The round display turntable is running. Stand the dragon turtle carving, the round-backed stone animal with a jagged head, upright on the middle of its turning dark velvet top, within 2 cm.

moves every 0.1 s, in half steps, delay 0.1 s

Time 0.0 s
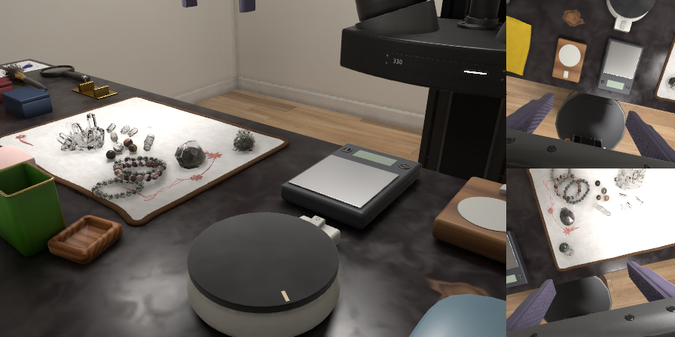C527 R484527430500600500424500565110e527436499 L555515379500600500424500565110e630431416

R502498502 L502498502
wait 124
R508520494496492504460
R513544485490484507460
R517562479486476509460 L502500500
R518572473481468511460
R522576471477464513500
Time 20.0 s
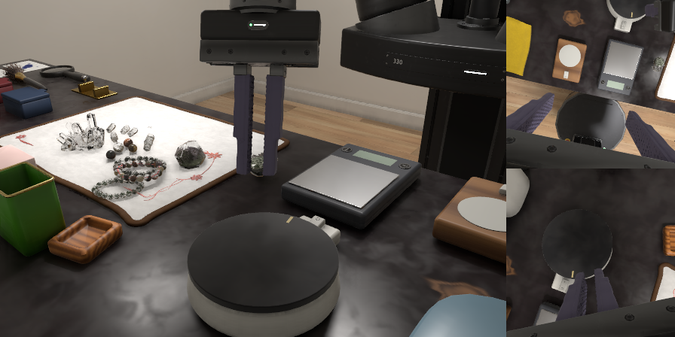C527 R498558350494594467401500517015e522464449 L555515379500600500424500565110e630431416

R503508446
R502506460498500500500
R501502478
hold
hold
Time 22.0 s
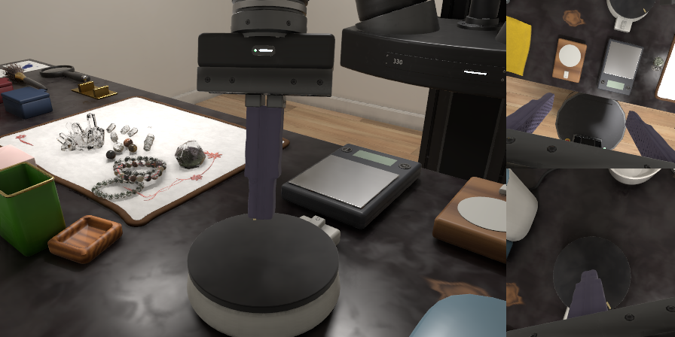C527 R499560336494594466402500517000e525478439 L555515379500600500424500565110e630431416

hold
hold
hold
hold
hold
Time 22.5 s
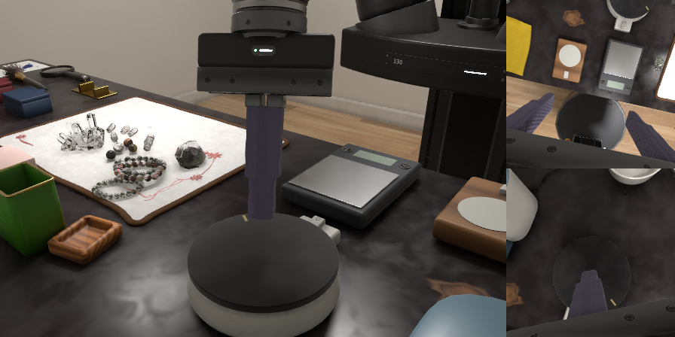C527 R499560336494594466402500517000e525478439 L555515379500600500424500565110e630431416

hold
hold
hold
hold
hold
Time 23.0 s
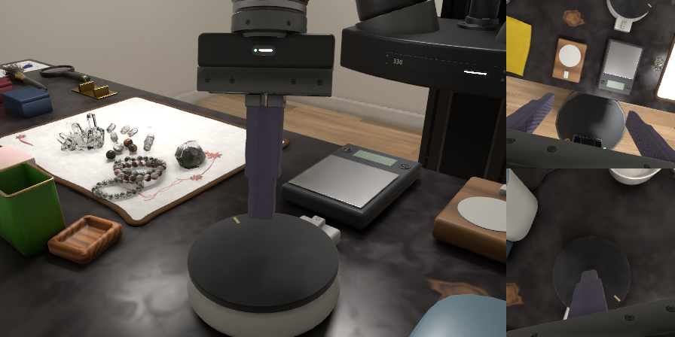C527 R499560336494594466402500517000e525478439 L555515379500600500424500565110e630431416

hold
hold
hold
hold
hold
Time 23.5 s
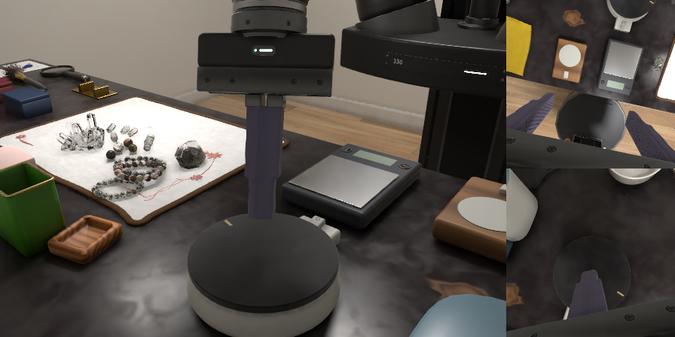C527 R499560336494594466402500517000e525478439 L555515379500600500424500565110e630431416

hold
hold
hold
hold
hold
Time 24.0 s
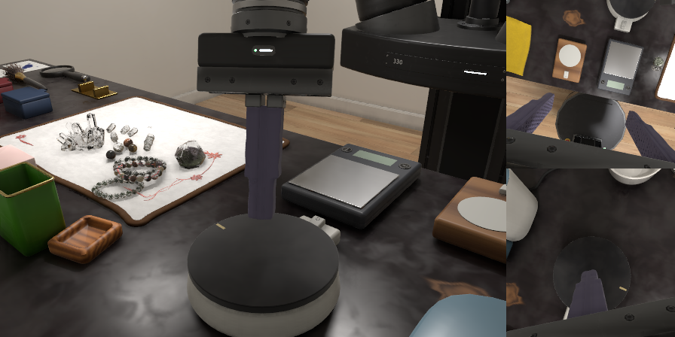C527 R499560336494594466402500517000e525478439 L555515379500600500424500565110e630431416

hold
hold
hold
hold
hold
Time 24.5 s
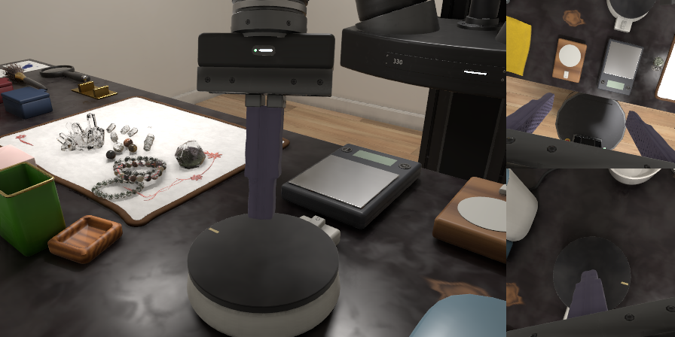C527 R499560336494594466402500517000e525478439 L555515379500600500424500565110e630431416

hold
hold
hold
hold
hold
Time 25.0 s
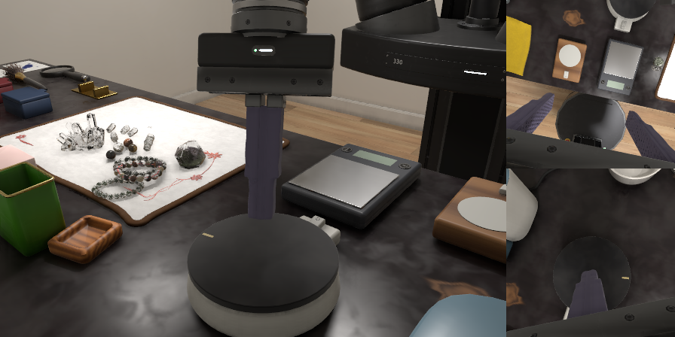C527 R499560336494594466402500517000e525478439 L555515379500600500424500565110e630431416

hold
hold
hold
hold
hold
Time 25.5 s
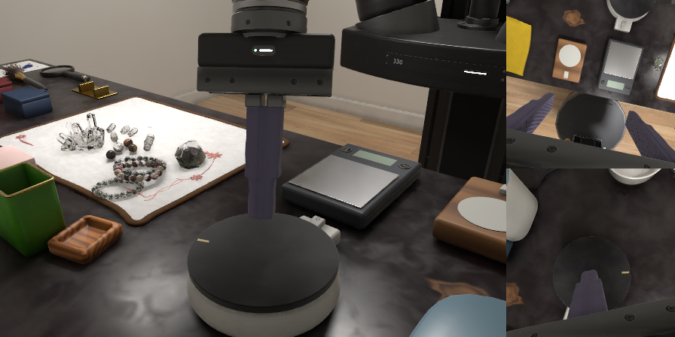C527 R499560336494594466402500517000e525478439 L555515379500600500424500565110e630431416

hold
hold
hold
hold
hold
